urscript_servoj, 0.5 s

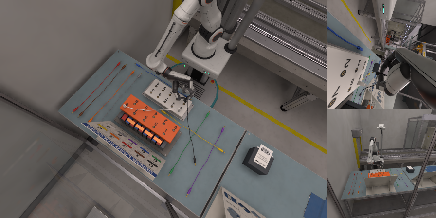R joints 23 21 129 -86 -102 -13, 480 99 121, 59 68 -42, -75 66 3, 0, tips 24 51 155, 26 77 157, 9 64 89, -14 61 80, -31 59 72. Torso joints 525. Base. Camera 942 165 1113, -32 -14 -94, -54 84 5
servoj([0.4024, 0.3592, 2.2441, -1.5057, -1.7728, -0.2265])
rq_move(255)
set_thumb([0.024, 0.051, 0.155])
set_index([0.026, 0.077, 0.157])
set_middle([0.009, 0.064, 0.089])
set_ring([-0.014, 0.061, 0.080])
set_little([-0.031, 0.059, 0.072])
set_torso([0.525])
set_base([0.000, 0.000, 0.0000])

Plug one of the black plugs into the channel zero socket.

servoj([0.4022, 0.3675, 2.2420, -1.5103, -1.7664, -0.2272])
set_thumb([0.024, 0.054, 0.154])
set_index([0.026, 0.074, 0.156])
set_middle([0.009, 0.063, 0.092])
set_ring([-0.014, 0.060, 0.082])
set_little([-0.030, 0.058, 0.075])
set_base([0.000, 0.000, -0.0003])
